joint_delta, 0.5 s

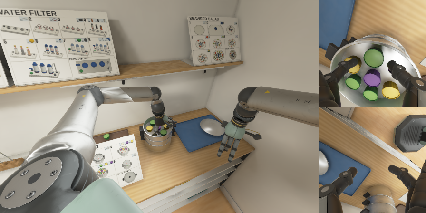R joints 114 2 -127 72 -63 34 -23, 618 -33 281, 0 0 -100, -100 -5 0, 62, tips 0 -41 145, 23 100 132, 0 39 146, -23 100 132. L joints 91 60 -98 101 -72 -6 115, 563 334 201, 20 -6 -98, -94 26 -21, 58, tips 0 39 145, 23 -103 129, 0 -37 147, -23 -103 129. Torso joints 890. Base. Head 36 35. Camera 128 54 773, 66 47 -58, 58 -81 0

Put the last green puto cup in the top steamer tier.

Rt500500500i500503497r500503497 L520528510519473519469501t500501500i500500501m500499500r500500500 B500500500 E499500
